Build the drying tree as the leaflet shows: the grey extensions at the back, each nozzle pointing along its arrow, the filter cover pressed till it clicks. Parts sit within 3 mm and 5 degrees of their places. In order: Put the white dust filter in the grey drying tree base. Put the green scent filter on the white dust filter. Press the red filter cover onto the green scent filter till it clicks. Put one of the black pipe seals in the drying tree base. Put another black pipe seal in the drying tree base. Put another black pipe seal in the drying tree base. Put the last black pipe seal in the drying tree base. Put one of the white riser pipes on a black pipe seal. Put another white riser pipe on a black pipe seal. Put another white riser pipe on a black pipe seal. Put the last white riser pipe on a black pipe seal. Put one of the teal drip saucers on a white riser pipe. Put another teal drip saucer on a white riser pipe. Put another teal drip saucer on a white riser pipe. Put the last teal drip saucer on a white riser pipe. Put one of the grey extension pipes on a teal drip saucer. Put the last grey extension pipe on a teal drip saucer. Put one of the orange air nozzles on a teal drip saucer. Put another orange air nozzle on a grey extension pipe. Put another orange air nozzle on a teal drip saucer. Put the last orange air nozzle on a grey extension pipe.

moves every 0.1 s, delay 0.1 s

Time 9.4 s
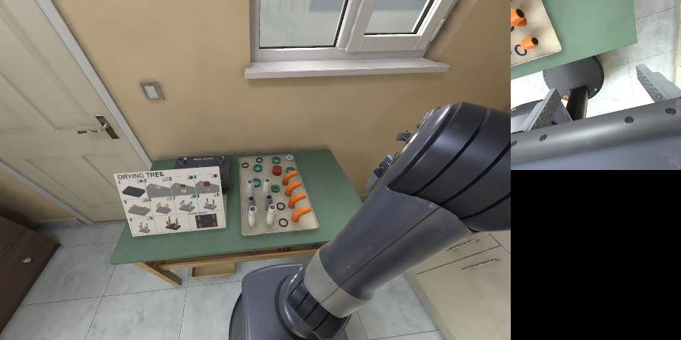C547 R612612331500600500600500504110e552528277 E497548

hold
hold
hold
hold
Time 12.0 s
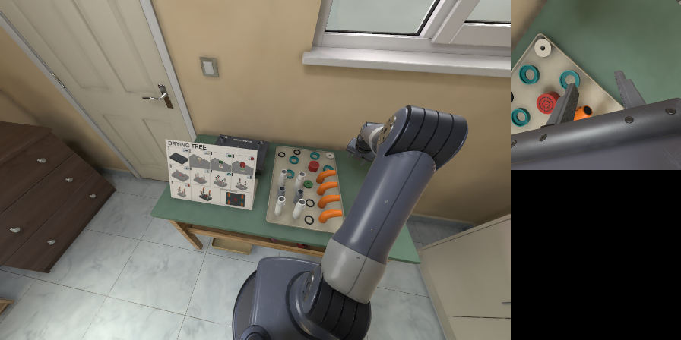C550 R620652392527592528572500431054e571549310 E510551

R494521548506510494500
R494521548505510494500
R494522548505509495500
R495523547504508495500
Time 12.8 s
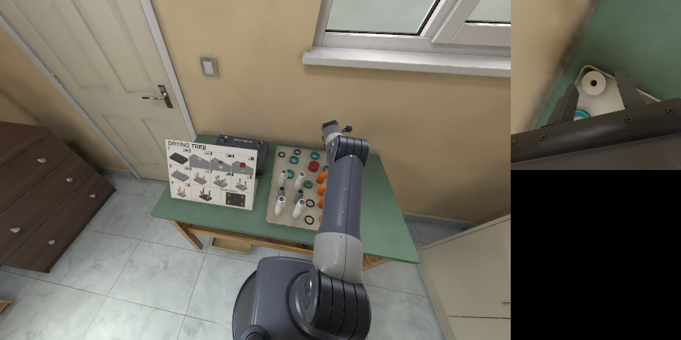C551 R615673431548583529552500414054e566587338 E510551

R500517507
R500508501
R500502500500500500500
hold
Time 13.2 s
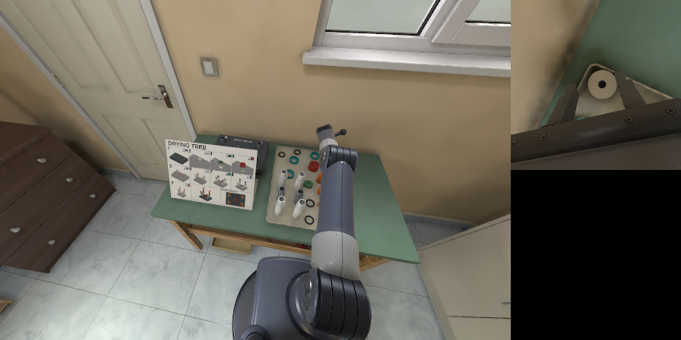C551 R614680434550582529550500414054e565600341 E510551

hold
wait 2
R501499498
R501498498
hold
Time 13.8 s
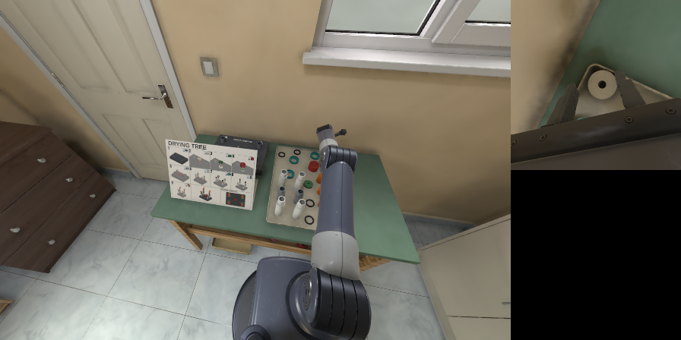C551 R615680434550582529550500413054e565600341 E510551

hold
hold
R499501496500505501497
R498503494500508501500
R499507495500506501500
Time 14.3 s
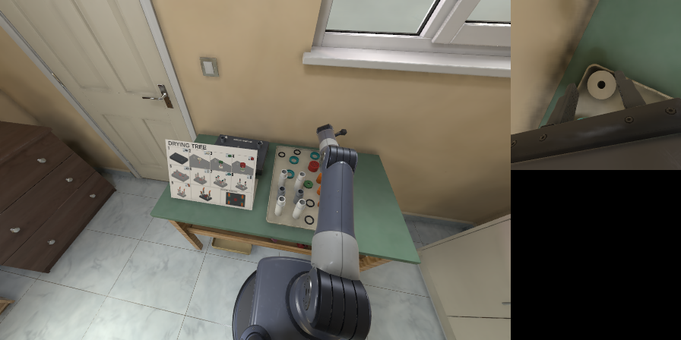C551 R615680434550582527547500412051e565600341 E510551

R500510496499503501500
R500510498
R500507499
hold
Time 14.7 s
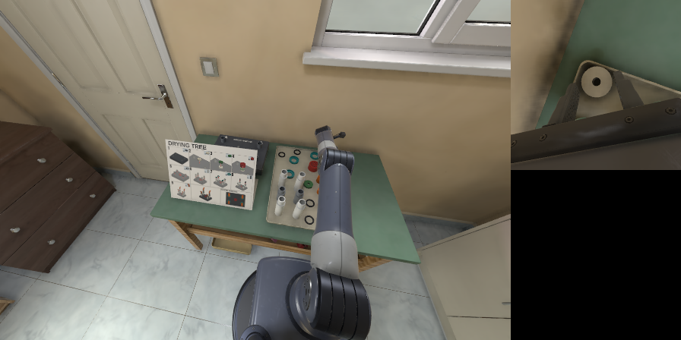C551 R614684432550583523542500409051e564604342 E510551

R500500499
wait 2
R500500499
R500502500
R500504500
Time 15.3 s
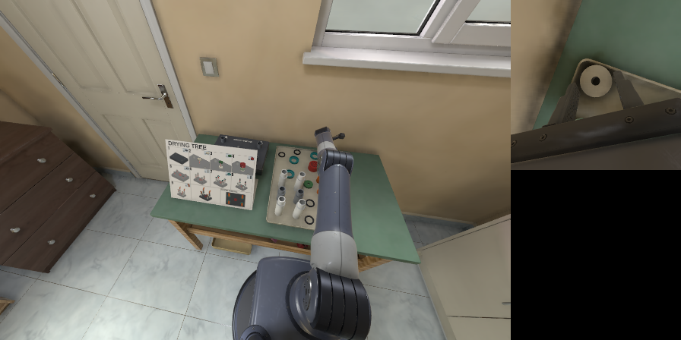C551 R614685432550583523542500409051e564605342 E510551

R500505499
R500505499
R500505499
R500505499
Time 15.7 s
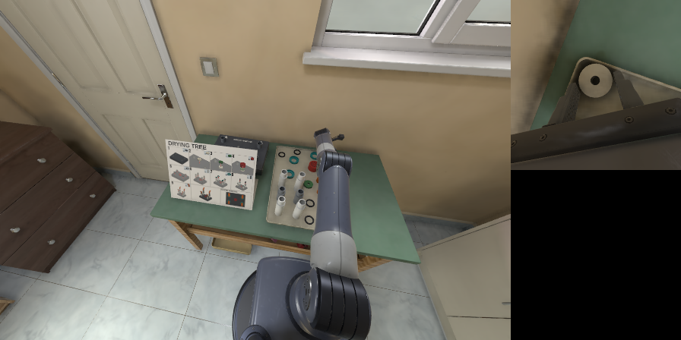C551 R614688433551583523542500409051e564607342 E510551

R500504499
R500502499
hold
R500500499501500500491
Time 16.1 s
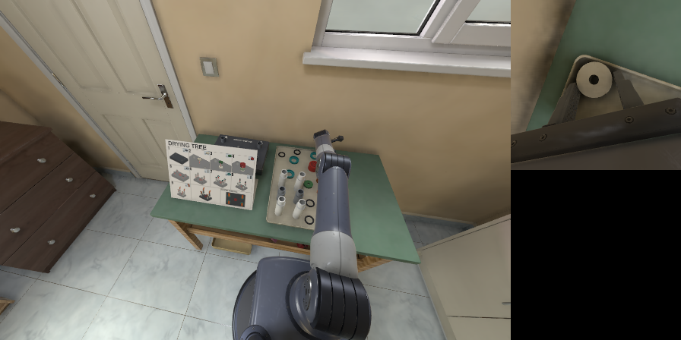C551 R614690432550583523542500409051e564609343 E510551

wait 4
R500499499500500500496
hold
hold
R498498498
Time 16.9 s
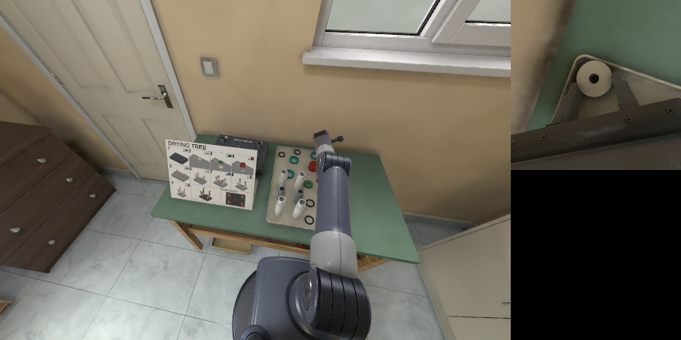C551 R614690433550583524542500409045e564608343 E510551

R495497497
R492496496
R491497494
R494498496
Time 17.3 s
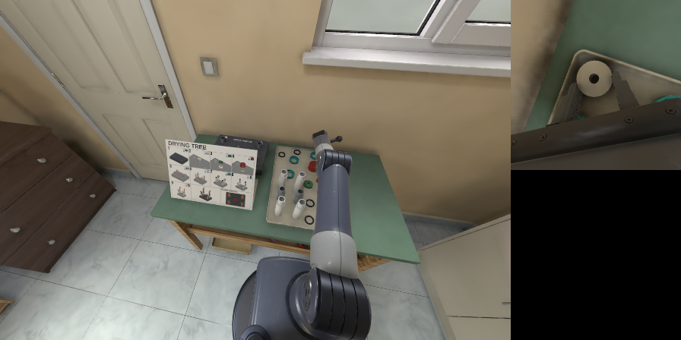C551 R612689431551583524542500409045e563605342 E510551

hold
hold
R500499499
R500497499
R500490499
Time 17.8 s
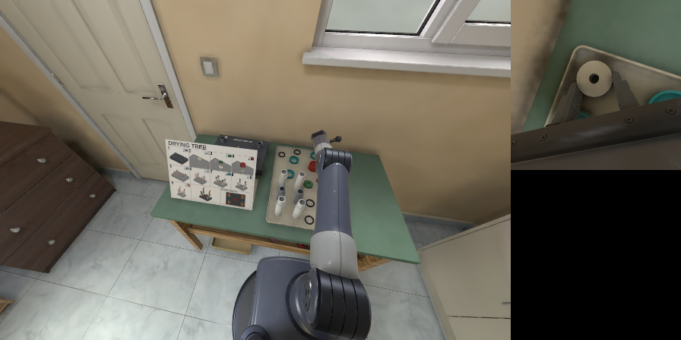C551 R611689431550583524542500409045e563603342 E510551

R499482499
R496477498500497500500
R492477498499492500500
R487479499499488500500
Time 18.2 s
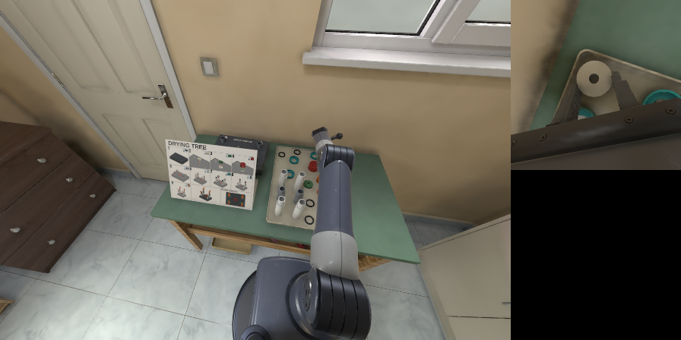C551 R610683431550583525544500410045e562597341 E510551

R482483499500485500500
R476489498500483500500
R472493497500481500500
R470497497500481500500
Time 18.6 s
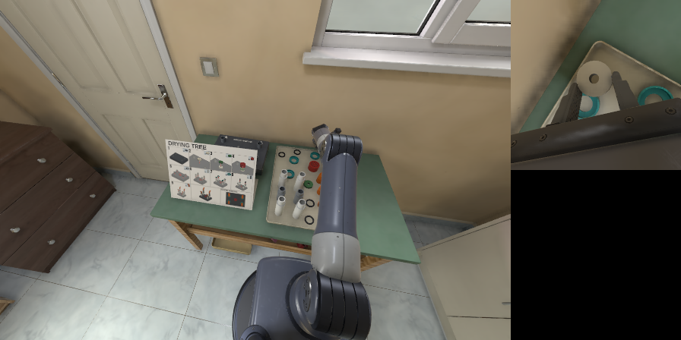C551 R602676431544583534562499422045e560584338 E510551

R472500497500484501500
R480505498500489501500
R489508498500494500500
R495506499
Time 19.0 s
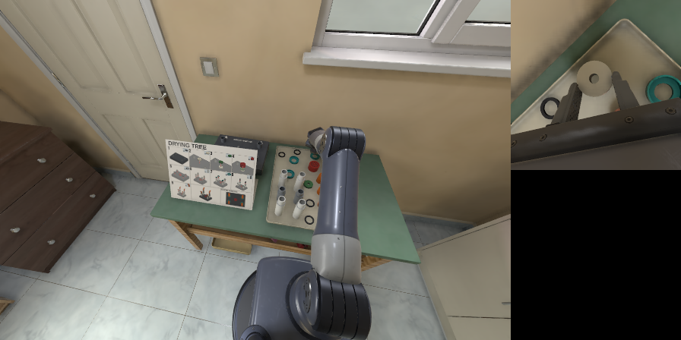C551 R591676430534583544579500439045e557578336 E510551

R499501499
hold
hold
B500501500
